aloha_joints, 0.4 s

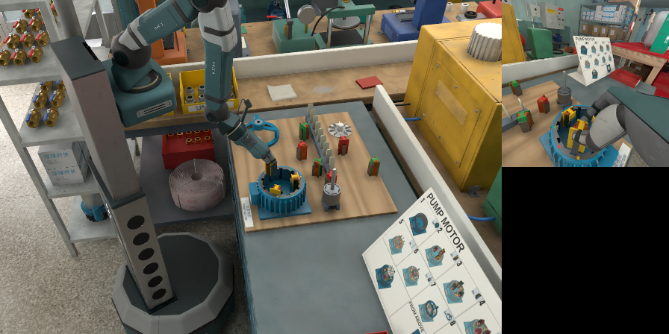R joints 55 47 141 -54 47, 332 -323 167, 53 2 -85, -1 -100 -3, 8, tips 16 30 124, 16 60 125, 6 45 63. Torso joints 859. Base. Camera -249 -1209 1113, 36 64 -68, 85 -52 -4
[0.956, 0.823, 2.459, -0.941, 0.825, 0.08, 0.016, 0.030, 0.124, 0.016, 0.060, 0.125, 0.006, 0.045, 0.063, 0.859, 0.000, 0.000, 0.000]

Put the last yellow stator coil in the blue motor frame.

[0.952, 0.873, 2.442, -0.988, 0.805, 0.00, 0.020, 0.063, 0.109, 0.022, 0.028, 0.109, 0.006, 0.045, 0.063, 0.859, 0.000, 0.000, 0.000]
